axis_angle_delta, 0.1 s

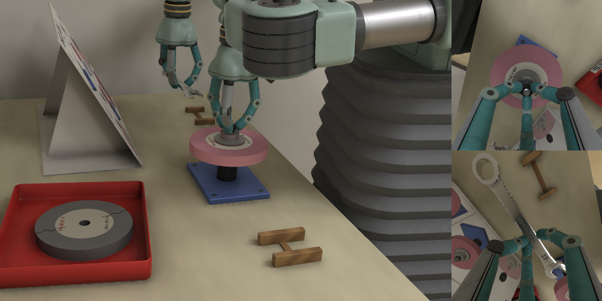R 488 -272 123, 0 0 -100, -64 77 0, 9, tips 0 -5 145, 24 12 146, -4 3 145. L 406 -3 126, 0 1 -100, 38 92 1, 16, tips 0 16 146, 14 -9 146, -14 -8 146. Base. Camera 590 954 493, -17 -90 -40, -99 16 6

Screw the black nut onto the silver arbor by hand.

right position: 0.0 0.0 0.1; gripper: 1.5; thumb: 0.0 2.0 -1.4; index: -3.0 -1.5 -1.8; middle: 2.7 -1.6 -2.4
left position: 0.0 0.0 0.0; rotation: 0.00 0.00 -1.00 41.6; gripper: 0.0; thumb: 0.0 -1.0 -0.4; index: -1.2 0.7 -0.5; middle: 1.0 0.4 -0.5
base: 0.0 0.0 0.0
